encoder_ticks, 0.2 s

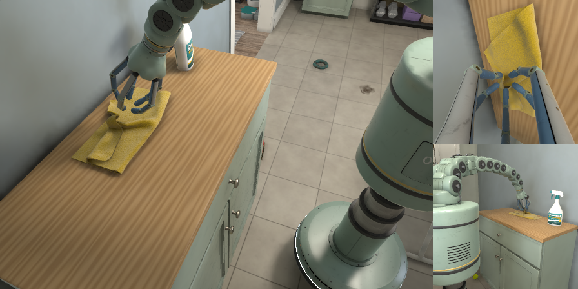R joints 55 26 14 6 -3 15 -115, 226 -758 986, 11 -51 -86, 85 49 -18, 30, tips 0 -21 192, 20 -7 192, 13 17 191, -13 17 191, -20 -7 191. Torso joints 233. Camera 703 -298 1484, -62 -27 -74, -38 93 -3
2675,2345,2205,2115,2011,2222,741,30,0,-21,192,20,-7,192,13,17,191,-13,17,191,-20,-7,191,233

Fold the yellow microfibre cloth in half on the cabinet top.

2680,2355,2181,2097,2040,2250,735,30,0,-22,191,20,-7,192,13,17,191,-13,17,191,-20,-7,191,233
